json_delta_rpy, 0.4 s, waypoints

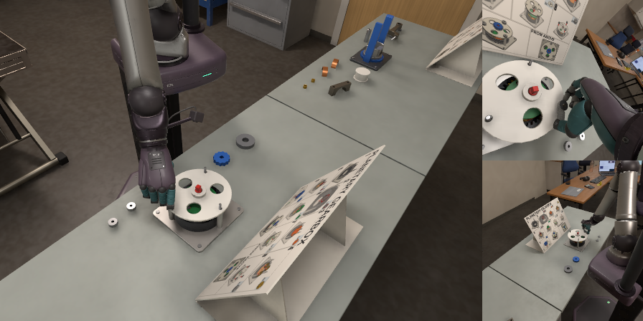R 448 -186 863, 0 1 -100, 94 -34 0, 12, tips 18 29 105, 17 67 108, 6 45 70, -10 42 63, -22 40 56. Base. Camera 941 -363 1518, -56 43 -71, 56 83 7

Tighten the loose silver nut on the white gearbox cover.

{"arm": {"position": {"x": 0.0, "y": -0.3, "z": 0.0}, "grip": 0.08, "thumb": {"thumb_x": -14.6, "thumb_y": 3.3, "thumb_z": 0.4}, "index": {"index_x": 13.5, "index_y": -4.5, "index_z": 0.3}, "middle": {"middle_x": 0.0, "middle_y": 0.0, "middle_z": 0.1}, "ring": {"ring_x": 0.0, "ring_y": 0.0, "ring_z": 0.2}, "little": {"little_x": 0.2, "little_y": 0.0, "little_z": 0.0}}}
